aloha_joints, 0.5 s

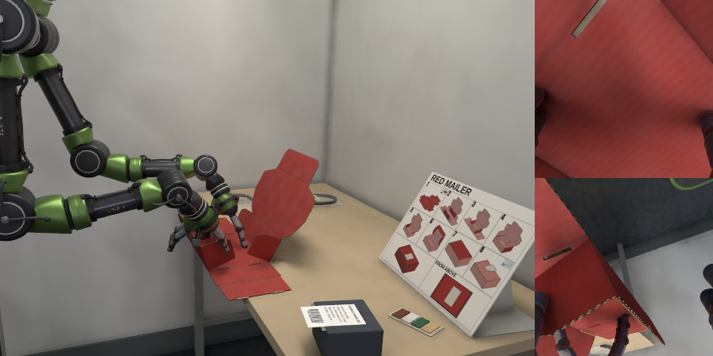R joints -3 -10 110 15 -58 -153, 471 -105 75, 4 54 -84, -96 25 11, 126, tips 0 -76 145, 12 74 146, -12 73 147. L joints -12 15 76 27 -60 134, 590 71 16, 0 0 -100, 64 -77 0, 126, tips 0 75 146, 12 -74 146, -12 -74 146. Torso joints 684. Base. Camera 234 -1253 553, 34 91 -24, 94 -35 2
[-0.202, 0.261, 1.319, 0.478, -1.053, 2.342, 1.00, 0.000, 0.075, 0.146, 0.012, -0.074, 0.146, -0.012, -0.074, 0.146, -0.045, -0.179, 1.917, 0.266, -1.007, -2.666, 1.00, 0.000, -0.076, 0.145, 0.012, 0.074, 0.146, -0.012, 0.073, 0.147, 0.684, 0.000, 0.000, 0.000]

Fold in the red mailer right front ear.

[-0.197, 0.258, 1.287, 0.500, -1.022, 2.314, 0.93, 0.000, 0.068, 0.148, 0.012, -0.062, 0.150, -0.012, -0.059, 0.151, -0.150, -0.231, 1.950, 0.262, -0.944, -2.748, 1.00, 0.000, -0.075, 0.145, 0.012, 0.074, 0.146, -0.012, 0.074, 0.146, 0.683, 0.000, 0.000, 0.000]
